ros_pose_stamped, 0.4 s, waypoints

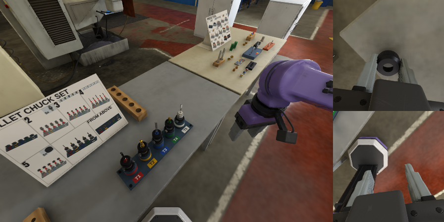R 356 -247 1104, 1 0 -100, 19 -98 0, 59. L 317 784 898, 0 1 -100, 3 -100 -1, 40. Base. Head 0 49. Camera 129 1 1475, 66 0 -75, 0 -100 0
right_pose: {position: {x: 0.3561, y: -0.2470, z: 1.1036}, orientation: {x: 0.995, y: 0.096, z: 0.003, w: 0.001}}
right_gripper: {position: 0.0592}
left_pose: {position: {x: 0.3170, y: 0.7841, z: 0.8984}, orientation: {x: -1.000, y: -0.016, z: 0.001, w: 0.003}}
left_gripper: {position: 0.0402}
base: {forward: 0.0000, left: 0.0000, turn_left: 0.000}
head: {pan: -0.001, tilt: 0.849}

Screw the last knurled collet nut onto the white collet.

right_pose: {position: {x: 0.3560, y: -0.2476, z: 1.1035}, orientation: {x: 0.995, y: 0.097, z: 0.003, w: 0.000}}
left_pose: {position: {x: 0.2903, y: 0.7575, z: 0.9623}, orientation: {x: -1.000, y: -0.015, z: 0.000, w: -0.002}}
left_gripper: {position: 0.0302}
base: {forward: -0.0001, left: 0.0000, turn_left: 0.000}
